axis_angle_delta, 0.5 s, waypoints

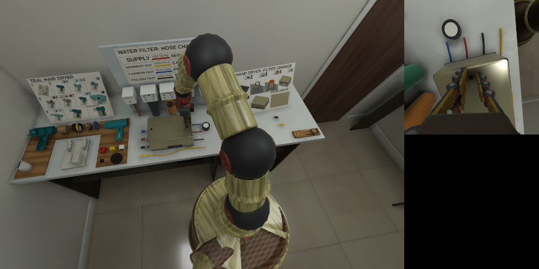R 587 -81 129, 0 0 -100, -83 56 0, 20. Head -32 59. Camera 37 155 987, 44 -27 -86, -52 -85 0

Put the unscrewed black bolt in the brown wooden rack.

position: 0.1 0.1 0.0; rotation: 0.00 0.00 -1.00 52.1; gripper: 0.0
